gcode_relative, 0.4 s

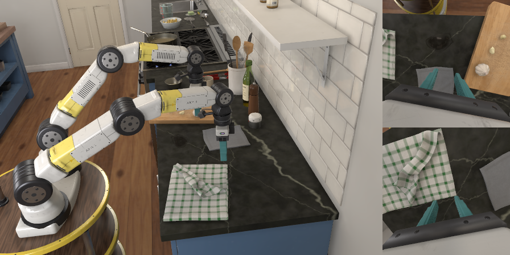R 771 9 86, 1 -1 -100, 19 98 0, 49. L 704 302 138, 0 0 -100, 21 98 0, 49. Camera 582 -1185 939, 5 86 -51, 99 -10 -7

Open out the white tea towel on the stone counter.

T1 G91 G1 X-13.1 Y-8.0 Z-59.2 A0.1 B0.8 C0.0 S49.4
